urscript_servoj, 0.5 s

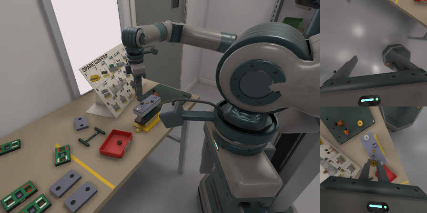R joints 98 25 -86 89 -83 98 -133, 644 -103 166, -1 -1 -100, -29 96 0, 23. L joints -14 124 24 113 123 -83 32, 462 430 276, 0 0 -100, 0 -100 0, 128. Torso joints 603. Base. Camera 563 588 604, -2 -81 -59, -100 3 -1
servoj([1.7139, 0.4332, -1.5005, 1.5457, -1.4436, 1.7091, -2.3139]) # right
rq_move(209) # right
servoj([-0.2386, 2.1729, 0.4155, 1.9707, 2.1545, -1.4532, 0.5657]) # left
rq_move(0) # left
set_torso([0.603])
set_base([0.000, 0.000, 0.0000])

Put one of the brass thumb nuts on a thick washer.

servoj([1.7170, 0.3589, -1.4854, 1.5063, -1.4488, 1.7160, -2.5021]) # right
rq_move(255) # right
servoj([-0.2381, 2.1732, 0.4160, 1.9718, 2.1553, -1.4529, 0.5669]) # left
set_base([0.000, 0.000, -0.0003])
